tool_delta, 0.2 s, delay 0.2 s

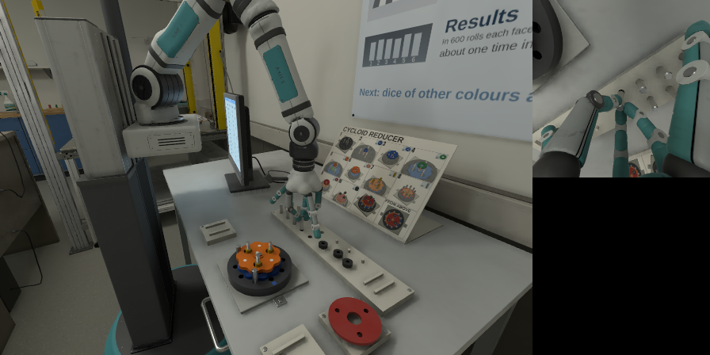R 95 370 620, 0 100 0, 87 0 49, 6, tips 0 -12 146, 110 -35 132, 6 8 146, -7 9 146, -110 -36 132. Base. Camera 436, -1 37 93, 100 3 0

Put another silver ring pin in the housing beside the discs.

R473440461500500509494t500520487i491503508m489485488r512486489l510504508 B500500500
